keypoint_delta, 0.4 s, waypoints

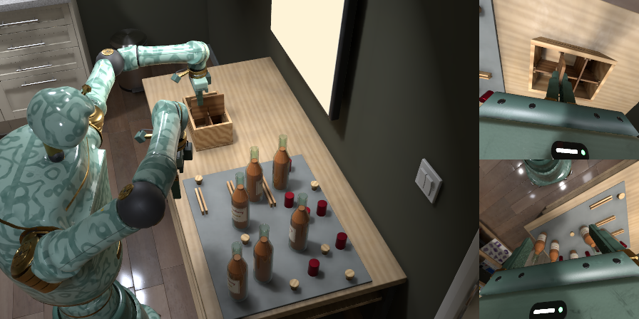R -175 980 949, 0 100 0, -2 0 100, 110. L -162 1160 1517, 0 100 0, -29 0 96, 4. Base. Camera 2161, -1 69 72, 100 1 0

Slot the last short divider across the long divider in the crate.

R500500500 L500532501501500495499500503 B500500500
